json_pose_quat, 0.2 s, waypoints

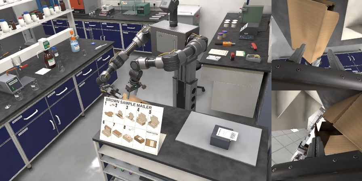R 585 -74 1020, -3 100 0, -64 -2 -77, 2. L 557 15 1062, 9 -26 -96, 100 3 9, 66. Base. Camera 1415 1117 1995, -53 -65 -54, -73 68 -9
{"right": {"position": [0.585, -0.074, 1.020], "rotation": [0.661, -0.669, 0.230, 0.251], "gripper": 0.002}, "left": {"position": [0.557, 0.015, 1.062], "rotation": [0.125, 0.694, 0.707, -0.060], "gripper": 0.066}, "base": [0.000, 0.000, 0.000]}

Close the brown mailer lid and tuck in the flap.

{"right": {"position": [0.589, -0.074, 1.024], "rotation": [0.676, -0.686, 0.180, 0.201], "gripper": 0.003}, "left": {"position": [0.559, 0.015, 1.054], "gripper": 0.069}}
